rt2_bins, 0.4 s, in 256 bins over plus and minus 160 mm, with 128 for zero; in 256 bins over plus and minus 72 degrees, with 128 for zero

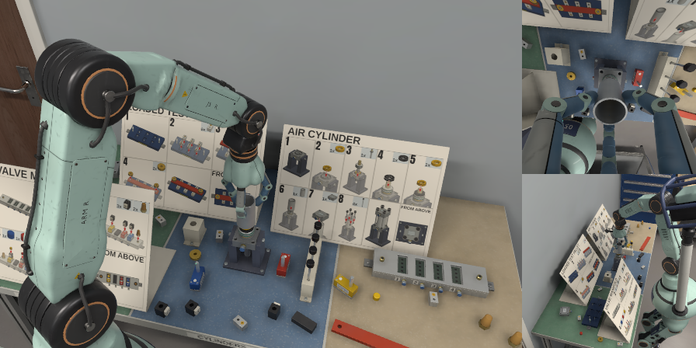R 364 -194 208, -1 0 -100, -41 -91 0, 40, tips 0 -27 146, 25 15 146, -24 14 146. Base. Camera -355 -417 979, 72 18 -67, 25 -97 0

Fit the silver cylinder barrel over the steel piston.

0 128 128 121 128 128 128 210 128 128 128 128 128 128 128 128 128 128 128 128
